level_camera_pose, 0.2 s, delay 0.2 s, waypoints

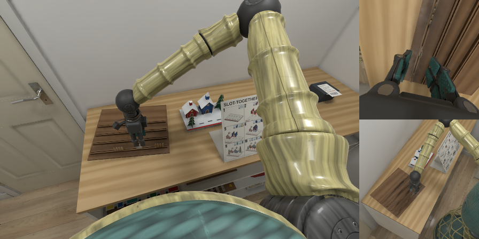R -186 638 447, 0 100 0, -11 0 99, 45. Base. Head -24 49. Camera 741, 0 75 66, 100 0 0
R454660362500600500489500599045 B500500500 E500500

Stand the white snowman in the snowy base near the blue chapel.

R454665362499600500488500599017 E504499
